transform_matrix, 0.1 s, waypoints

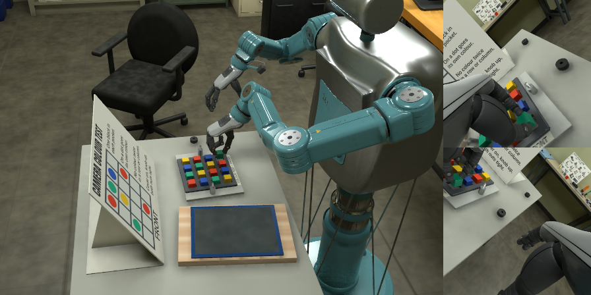R 353 -323 78, -11 0 -99, 99 0 -11, 96, tips 15 -12 123, 21 106 124, 4 106 125. L 446 -112 47, -1 0 -100, -100 7 1, 7, tips 16 -31 124, 16 -61 125, 7 -45 62. Base. Camera 837 1112 1024, -25 -76 -60, -95 30 2
right matrix: -0.001 0.994 -0.109 0.353 1.000 0.001 0.002 -0.323 0.002 -0.109 -0.994 0.078; gripper: 0.096; thumb: 0.015 -0.012 0.123; index: 0.021 0.106 0.124; middle: 0.004 0.106 0.125
left matrix: -0.074 -0.997 -0.013 0.446 -0.997 0.074 0.001 -0.112 0.000 0.013 -1.000 0.047; gripper: 0.007; thumb: 0.016 -0.031 0.124; index: 0.016 -0.061 0.125; middle: 0.007 -0.045 0.062
base: 0.000 0.000 0.000

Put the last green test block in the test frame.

right matrix: -0.001 0.994 -0.109 0.353 1.000 0.001 0.002 -0.323 0.002 -0.109 -0.994 0.077
left matrix: -0.082 -0.997 -0.001 0.446 -0.997 0.082 0.003 -0.112 -0.003 0.001 -1.000 0.037; gripper: 0.000; thumb: 0.016 -0.043 0.120; index: 0.017 -0.050 0.121
base: 0.000 -0.001 0.000
